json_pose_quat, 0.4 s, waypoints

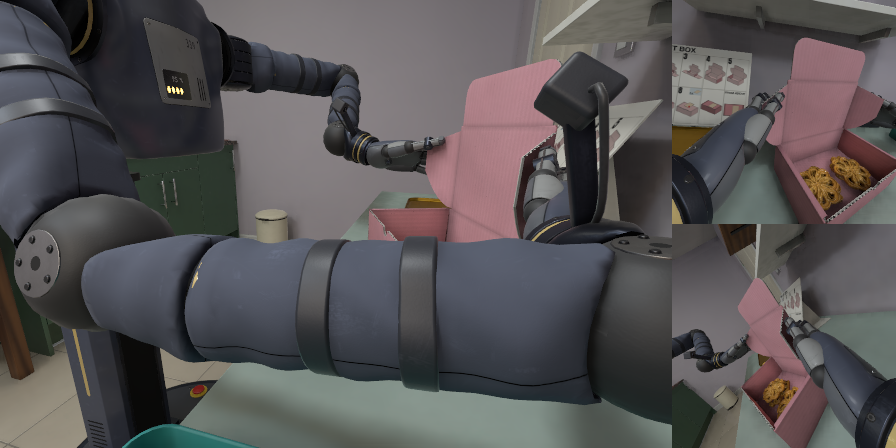R 560 -138 930, -57 79 -21, 77 61 22, 28, tips 54 105 74, 27 141 98, 4 153 102, -18 145 98, -40 124 85. L 502 99 917, 40 -68 -62, -91 -23 -34, 30, tips 56 -104 74, 27 -146 91, 5 -153 102, -18 -144 98, -39 -121 88. Base. Camera 496 -507 1011, -22 94 -27, 97 24 1
{"right": {"position": [0.560, -0.138, 0.930], "rotation": [0.523, -0.276, -0.728, -0.348], "gripper": 0.028, "thumb": [0.054, 0.105, 0.074], "index": [0.027, 0.141, 0.098], "middle": [0.004, 0.153, 0.102], "ring": [-0.018, 0.145, 0.098], "little": [-0.040, 0.124, 0.085]}, "left": {"position": [0.502, 0.099, 0.917], "rotation": [0.126, 0.662, -0.609, 0.418], "gripper": 0.030, "thumb": [0.056, -0.104, 0.074], "index": [0.027, -0.146, 0.091], "middle": [0.005, -0.153, 0.102], "ring": [-0.018, -0.144, 0.098], "little": [-0.039, -0.121, 0.088]}, "base": [0.000, 0.000, 0.000]}

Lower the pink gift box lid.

{"right": {"position": [0.557, -0.135, 0.931], "rotation": [0.518, -0.286, -0.725, -0.352], "thumb": [0.054, 0.104, 0.074], "index": [0.027, 0.140, 0.100], "middle": [0.004, 0.154, 0.102], "little": [-0.040, 0.125, 0.084]}, "left": {"position": [0.518, 0.101, 0.917], "rotation": [0.126, 0.664, -0.609, 0.416], "gripper": 0.028, "thumb": [0.048, -0.107, 0.074], "index": [0.028, -0.145, 0.093], "ring": [-0.017, -0.145, 0.098], "little": [-0.040, -0.123, 0.085]}}
